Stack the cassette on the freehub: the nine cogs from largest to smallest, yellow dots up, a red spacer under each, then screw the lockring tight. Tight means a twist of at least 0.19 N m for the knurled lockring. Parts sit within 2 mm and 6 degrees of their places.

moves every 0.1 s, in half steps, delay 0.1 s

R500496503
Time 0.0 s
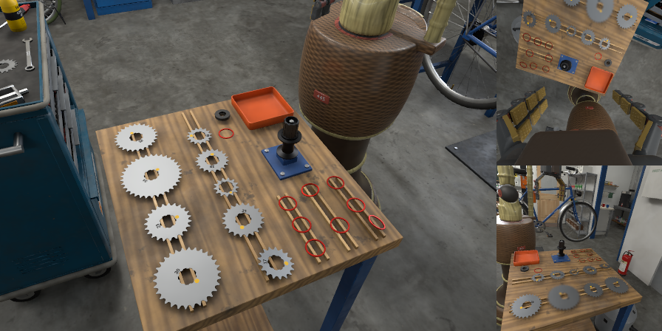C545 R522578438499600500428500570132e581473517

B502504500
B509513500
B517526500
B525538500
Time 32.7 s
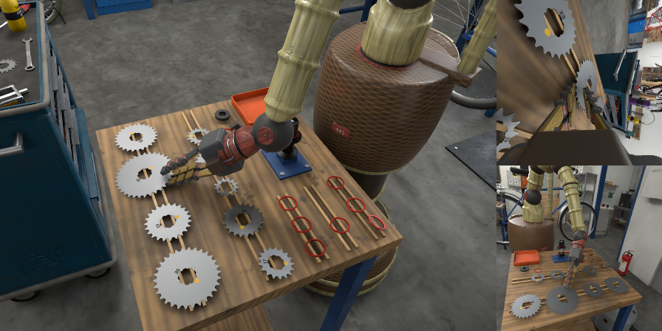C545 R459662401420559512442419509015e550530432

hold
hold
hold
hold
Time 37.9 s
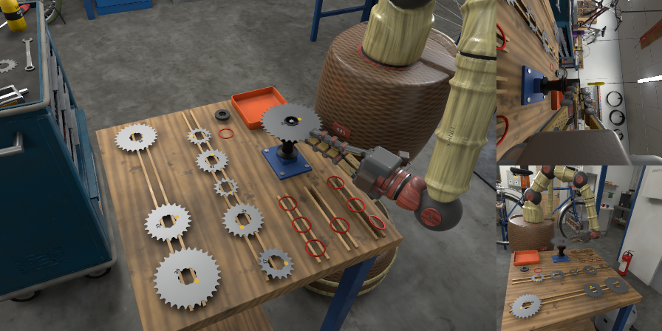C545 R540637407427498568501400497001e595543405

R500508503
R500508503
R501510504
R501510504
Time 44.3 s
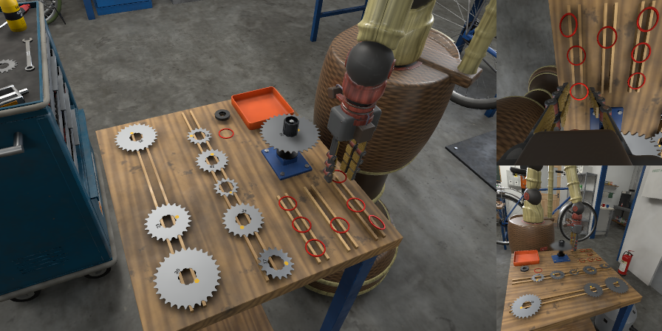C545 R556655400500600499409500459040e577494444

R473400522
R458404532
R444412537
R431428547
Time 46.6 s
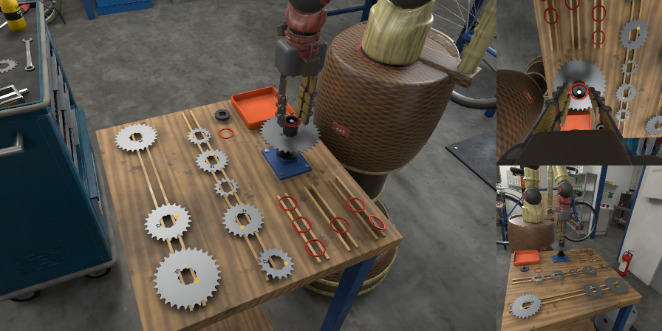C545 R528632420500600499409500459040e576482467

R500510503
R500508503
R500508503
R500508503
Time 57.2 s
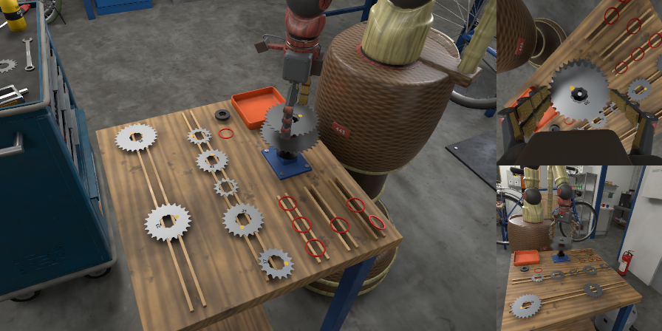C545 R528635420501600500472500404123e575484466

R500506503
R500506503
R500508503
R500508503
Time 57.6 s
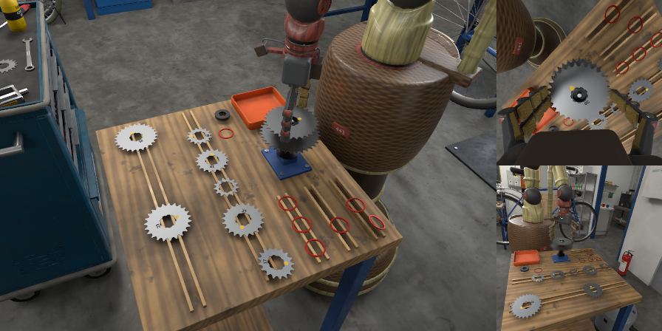C545 R528637420501600500472500404123e574485465

R500508503
R500508503
R500508503
R500506503
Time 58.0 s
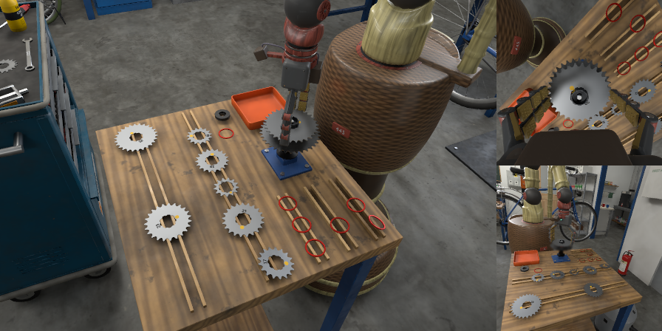C545 R528639420501600500472500404123e572486464

R500506503
R500508503
R501508504
R501508504
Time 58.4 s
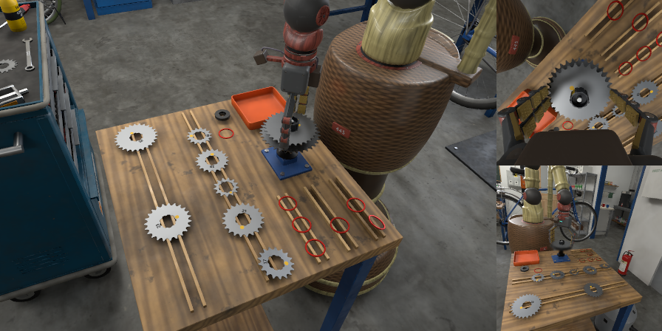C545 R528642420501600500472500404123e571487463

R501508504
R500506503
hold
hold
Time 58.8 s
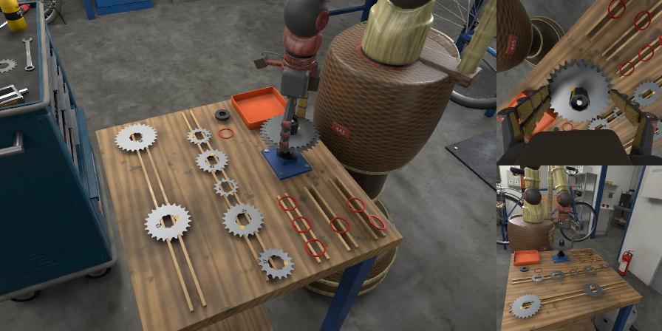C545 R528644420501600500472500404123e570488461

R500500503500500500514
hold
hold
hold
hold
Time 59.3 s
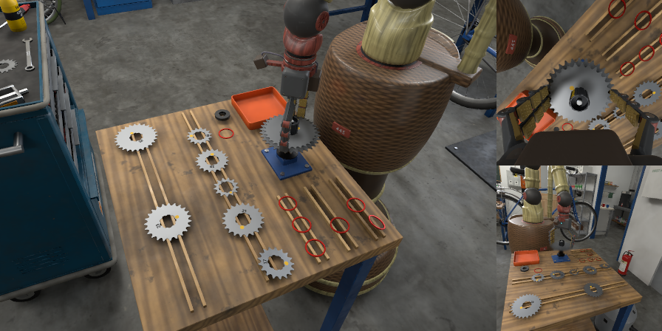C545 R528644420501600500472500404126e570488461

hold
R501490504
R501478504
R501458501500502500500
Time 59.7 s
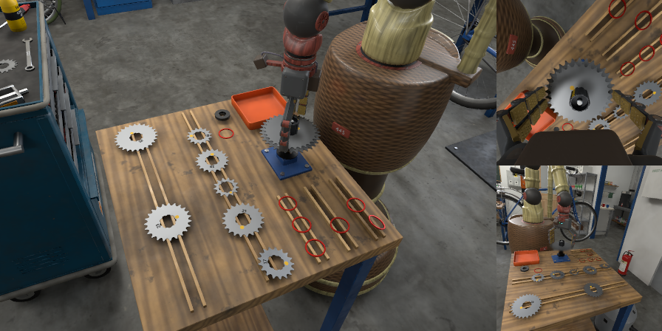C545 R528643420501600500472500404132e570488461

R500434500500504500500
R498420484500514500460
R498420459500526500460
R496444429500536500460
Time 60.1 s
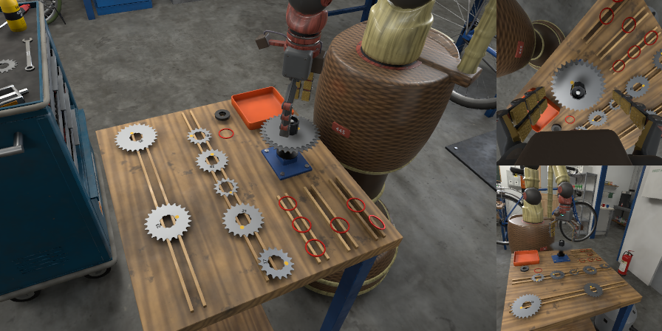C545 R528630418501600500466500406132e576483467

R496482410499544499500
R496520401499550499500
R498546405499554499460
R498562417499552499460
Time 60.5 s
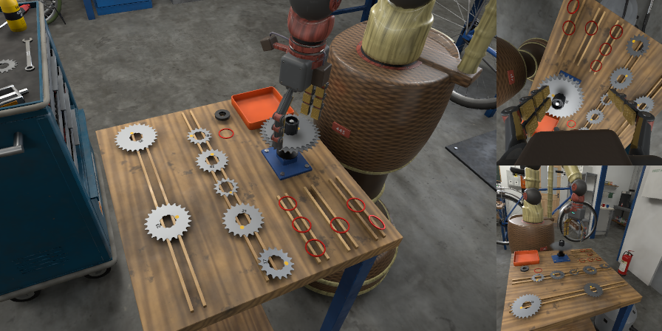C545 R527629400501600500438501422115e574484459

R498576431497550500460
R499580449497544500460
R500576466496536501461
R498564479496528501500
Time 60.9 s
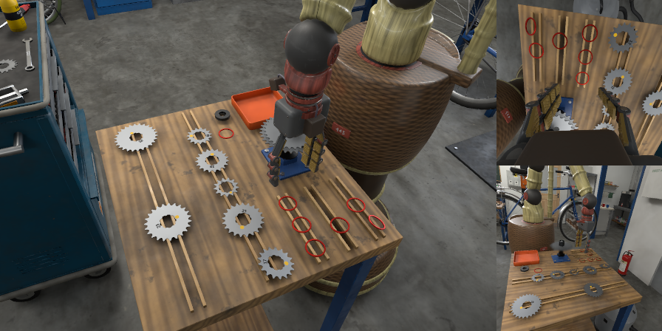C545 R527644386501600501415501447078e567494444

R500554489497520500500
R500540497497512500500
R500526500499506501500
R500512503499504501500
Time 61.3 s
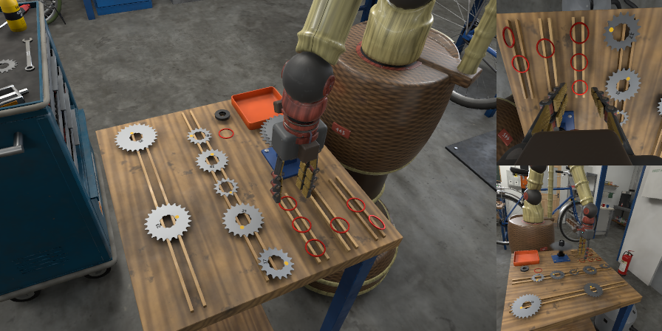C545 R526655383501600499409501458053e563501437

hold
hold
hold
R499508504
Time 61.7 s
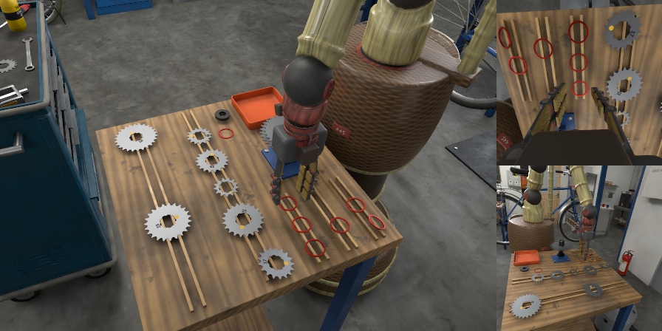C545 R526656383500600499409500459053e562502436

R497520503
R497524503
R497518503500500500481
R501512504
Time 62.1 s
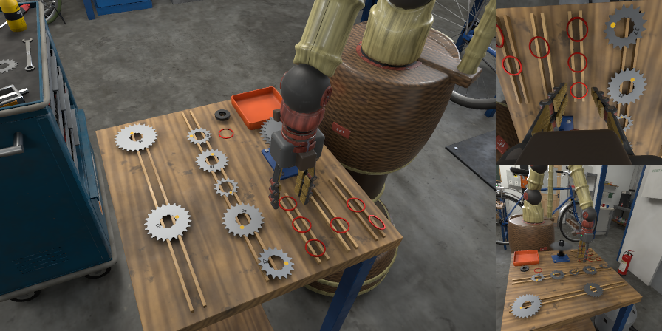C545 R526660383501600499409500459053e561504434

R501506504
R500500503
hold
hold
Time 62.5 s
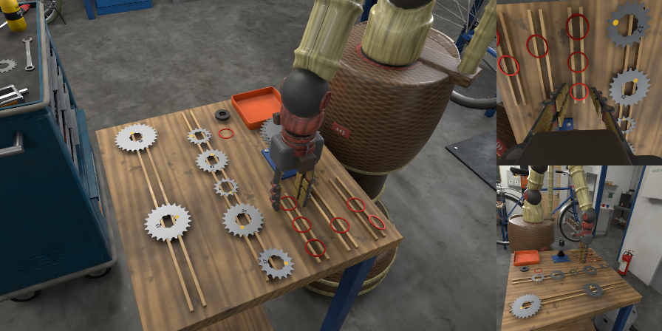C545 R526662383500600499409500459044e560506433

hold
hold
R500496503500500500493
R500496503500500500504
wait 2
R500486503
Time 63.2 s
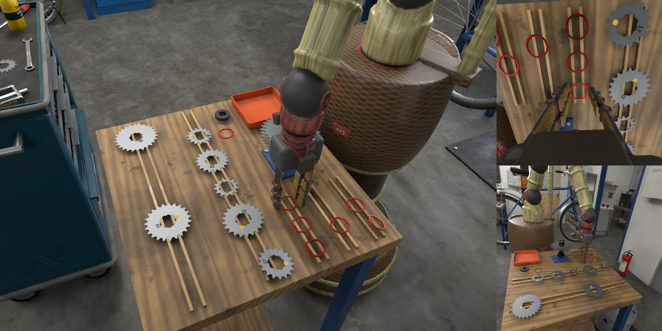C545 R526662383501600499409500459040e560506433

R500470503
R500444506
R500422511
R500404523
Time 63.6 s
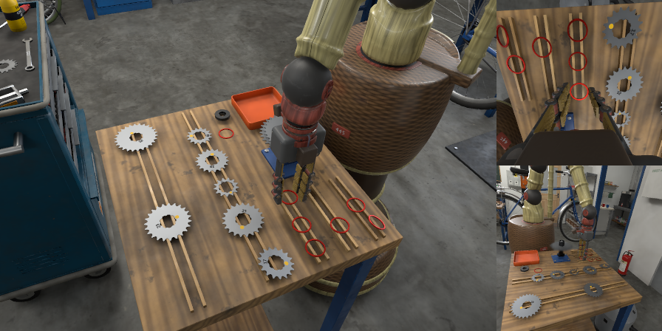C545 R526654384500600499409500459040e562502436

R502398538
R502404555
R502416572
R502434586
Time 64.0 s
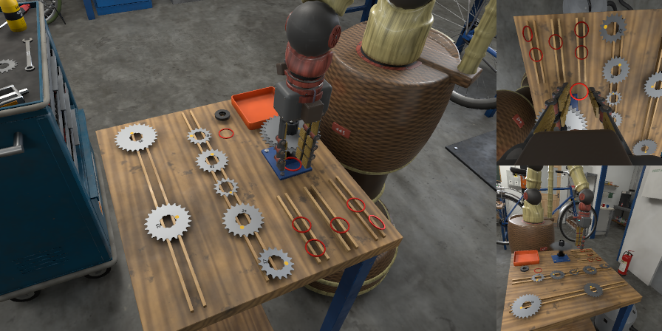C545 R526635392500600498409500459040e569491449

R505452595
R505474595
R504492585
R502504569
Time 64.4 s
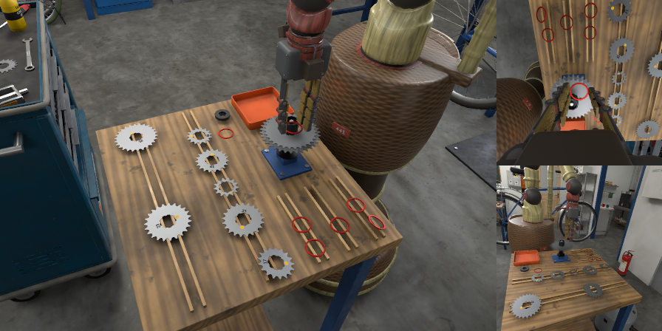C545 R527627410500600498409500459040e576483464

R502510552
R502512535
R500510520
R500504508
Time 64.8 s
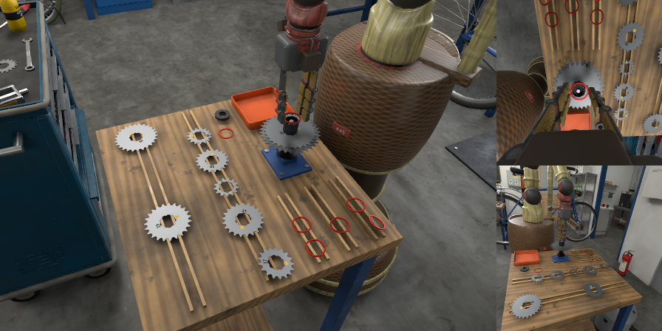C545 R527629419501600499409500459041e578482469

R501500504
hold
hold
hold
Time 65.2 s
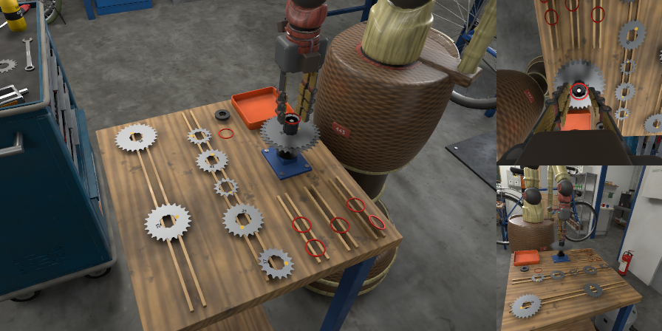C545 R528630420500600499409500459041e577482469

R500498503
R500500503
R500504503
R500508503
R500510503
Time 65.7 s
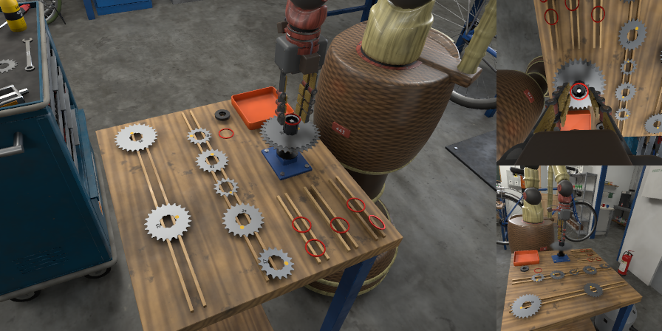C545 R528631420501600499409500459041e577482468

R500508503
R500508503
R500508503
R500510503
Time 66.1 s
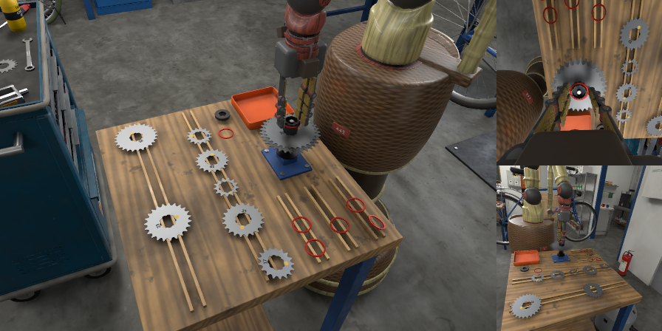C545 R528633420501600499409500459041e576483467

R500510503
R500510503
R500510503
R501508504
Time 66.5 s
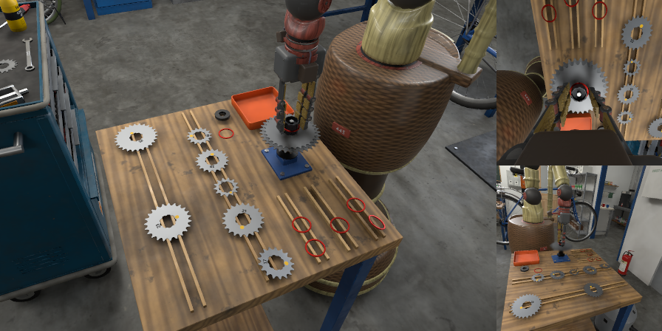C545 R528636420501600499409500459041e574484466

R501508504
R500508503
R500508503
R500504503
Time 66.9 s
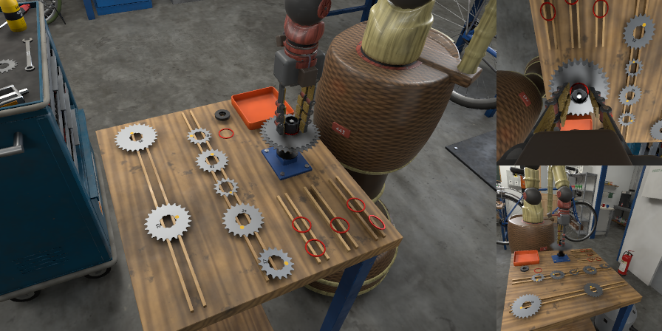C545 R528638420501600499409500459041e573485465

hold
hold
R501500501500500500515
R501500501500500500509
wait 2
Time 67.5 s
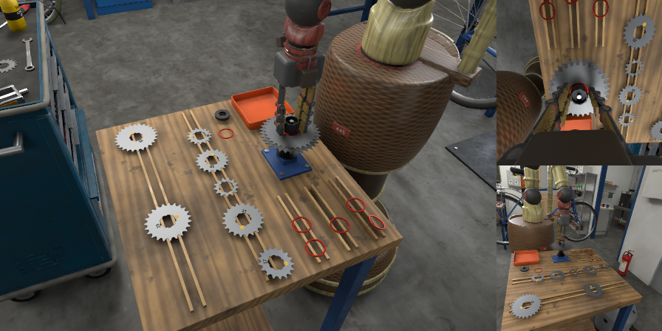C545 R528638420500600499409500459041e573485464

hold
hold
R501494504499500499540
R501482504499500499540
